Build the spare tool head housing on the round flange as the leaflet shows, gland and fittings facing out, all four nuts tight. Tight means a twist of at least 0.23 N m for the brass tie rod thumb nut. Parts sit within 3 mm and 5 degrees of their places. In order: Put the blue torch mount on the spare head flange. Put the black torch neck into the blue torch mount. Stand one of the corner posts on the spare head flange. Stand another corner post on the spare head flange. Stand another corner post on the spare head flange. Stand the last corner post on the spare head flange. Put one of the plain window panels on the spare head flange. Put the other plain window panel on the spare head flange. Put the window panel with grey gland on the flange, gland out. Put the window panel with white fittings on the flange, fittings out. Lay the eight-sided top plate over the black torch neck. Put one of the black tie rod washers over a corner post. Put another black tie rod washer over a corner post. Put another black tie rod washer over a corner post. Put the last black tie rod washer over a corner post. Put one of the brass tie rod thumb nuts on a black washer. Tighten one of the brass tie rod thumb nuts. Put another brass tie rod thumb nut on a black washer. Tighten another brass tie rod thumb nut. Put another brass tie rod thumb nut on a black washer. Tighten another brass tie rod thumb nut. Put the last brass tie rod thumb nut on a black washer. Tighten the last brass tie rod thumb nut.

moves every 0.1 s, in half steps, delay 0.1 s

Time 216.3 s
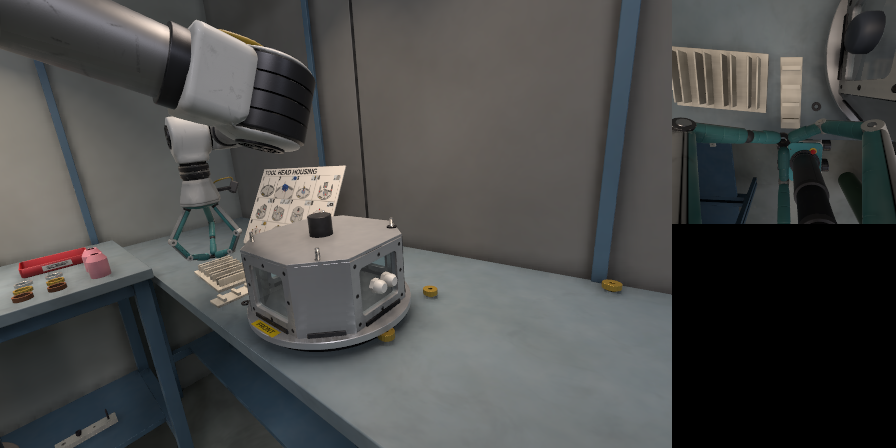C514 R427552414498600504527505404013t500488666i511507667m488507667e483481342

R597368434
R605388430
R609412428
R593450440
R569482457
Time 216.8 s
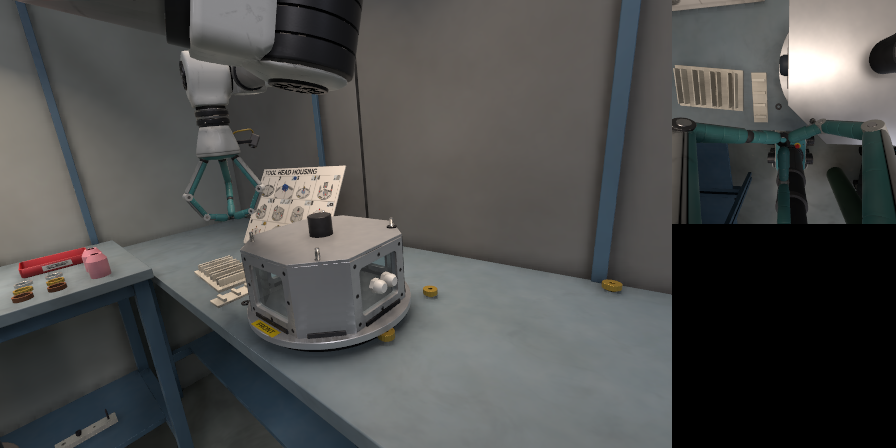C514 R445533402498600504527505404013t500488666i511507667m488507667e494471328

R538500477
R518504490
R506504496498500498500
R502502498
hold
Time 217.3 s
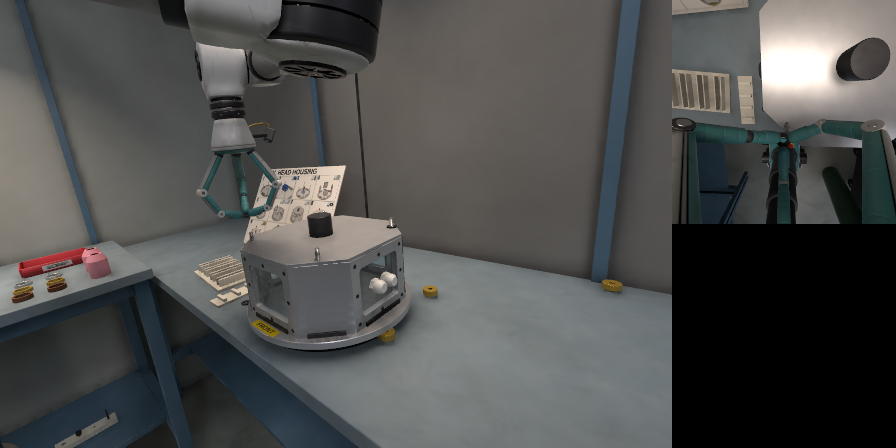C514 R452533398499600503527503404013t500488666i511507667m488507667e498470320

hold
hold
Rt500508495i490492494m512495494
hold
hold
R498514498
